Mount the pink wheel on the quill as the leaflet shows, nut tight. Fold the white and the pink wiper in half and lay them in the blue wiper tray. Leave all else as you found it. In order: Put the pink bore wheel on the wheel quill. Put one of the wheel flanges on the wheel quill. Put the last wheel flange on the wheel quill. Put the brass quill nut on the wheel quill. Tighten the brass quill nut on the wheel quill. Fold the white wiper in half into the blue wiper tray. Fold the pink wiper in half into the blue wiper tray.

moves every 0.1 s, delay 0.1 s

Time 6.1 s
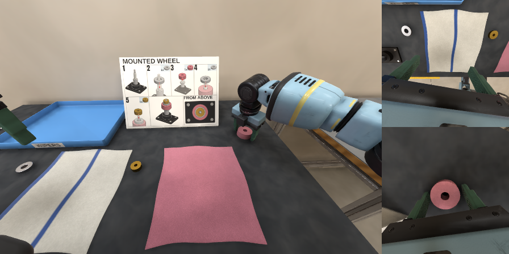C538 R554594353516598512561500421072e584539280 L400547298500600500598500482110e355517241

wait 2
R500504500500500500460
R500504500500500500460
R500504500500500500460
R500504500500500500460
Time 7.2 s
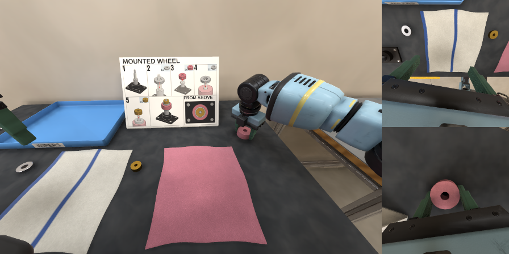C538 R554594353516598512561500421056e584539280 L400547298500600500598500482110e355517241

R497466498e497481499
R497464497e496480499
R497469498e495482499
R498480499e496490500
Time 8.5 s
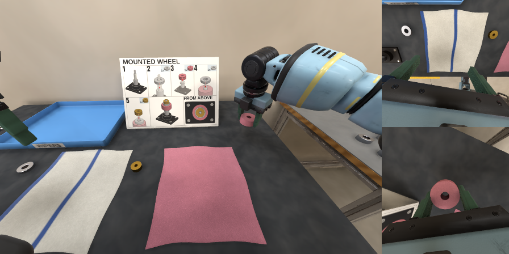C539 R553576352517598513561500421056e583532280 L401547298500600500598500482110e355517241

R500474500e494501501 L500475499e504470493
R500475500e493497501 L500475500e504470494
R500480500e493493500 L499480500e502475496
R500481500e493492500 L499482500e501476497
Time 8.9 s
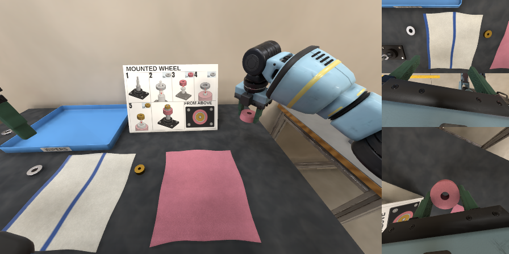C538 R553573354516598513561501421056e581540282 L401544300500600501598500482110e357512240

R500479500e492491499 L500480500e502473496
R499479500e490491500 L500479500e503472496
R499483500e489494499 L500482501e502474497
R500491500e489498499 L500489501e501478499
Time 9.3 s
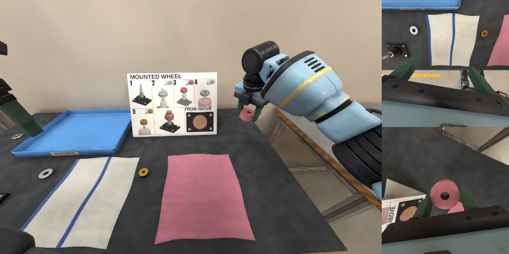C538 R554574357516598513561501421056e577546285 L401545302500600501598500482110e358510241

R500500500499500500500e492505499 L500498501499500500500
Re496506500
hold
hold
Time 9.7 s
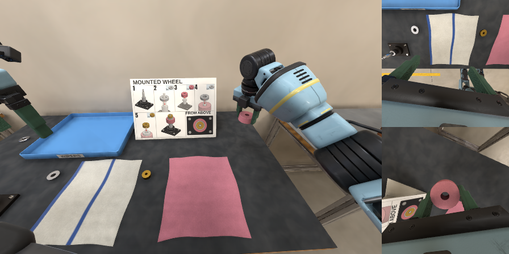C538 R554578358516598512561499420056e574552286 L402549305500600500598500482110e359510243

hold
L500499500
B500502500
B500504501
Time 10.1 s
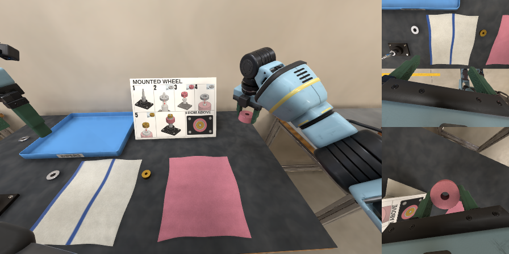C538 R554577358516598512561500421056e574552287 L402548305500600500598500482110e359510243

B499506502
B499508502
B499511502
B498513503
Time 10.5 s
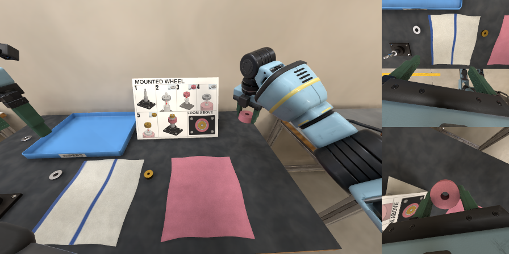C538 R554577358516598512561500421056e574552287 L402548305500600500598500482110e359510243

B498516503
B498518504
B498520504
B498521505
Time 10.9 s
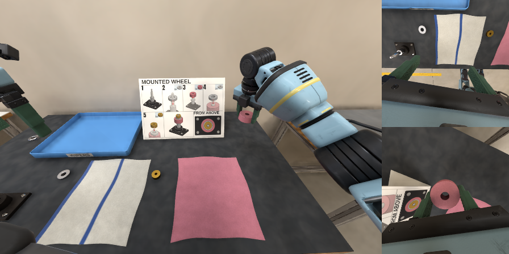C538 R554577358516598512561500421056e574552287 L402548305500600500598500482110e359510243

B497523505
B497525506
B497528506
B497529506
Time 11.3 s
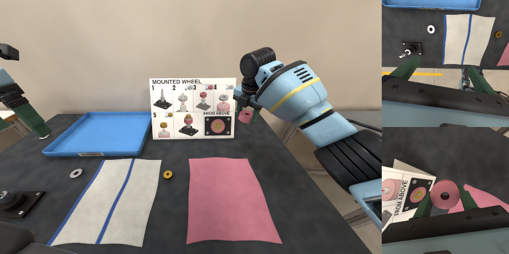C538 R554577358516598512561500421056e574552287 L402548305500600500598500482110e359510243

B497530507
B496532507
B496533507
B496535508
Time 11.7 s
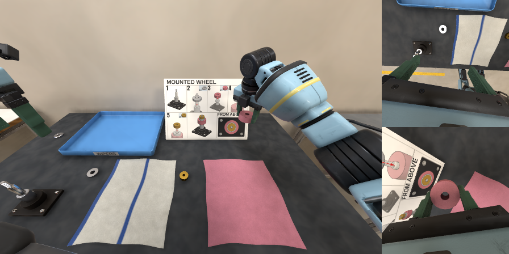C539 R554578358516598512561500421056e574552286 L402548305500600500598500482110e359510243

B496536508
B496536508
B496537508
B495538508
